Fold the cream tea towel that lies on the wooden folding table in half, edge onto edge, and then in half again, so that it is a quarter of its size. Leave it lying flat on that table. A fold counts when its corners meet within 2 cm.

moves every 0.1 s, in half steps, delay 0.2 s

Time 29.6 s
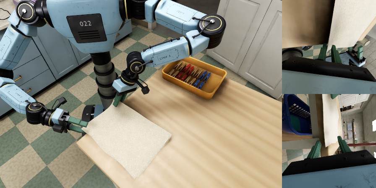C550 R435663343594526479525403494053e326635400 L464658370457587476443453433016e558594404

R502500499500500500462
hold
hold
hold
hold
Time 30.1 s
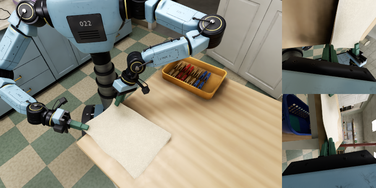C550 R436663343594526479525403494003e327636400 L464659370456587476443453433003e558594404

hold
R501484502511500513500 L500488500509500514500
R501464502520500524500 L501472502515500526500
R502452499523500529500 L503460501517500532500
R502448499525498528500 L501456502516498534500
R501442497525500528500 L501450497516496534500
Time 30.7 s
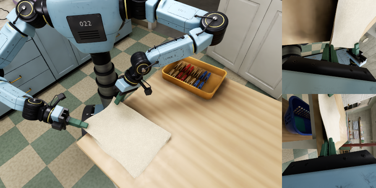C550 R436658343591537482535407486003e324626393 L464655370446582482449451430003e561594407

R503438496525500528500 L503444496516496534500
R506430495525500528500 L504438498516496534500
R509424496525500528500 L504432498515494535500
R509418496522500527500 L504424498514494533500
R510414493521500525500 L505420497515494531500e514492529
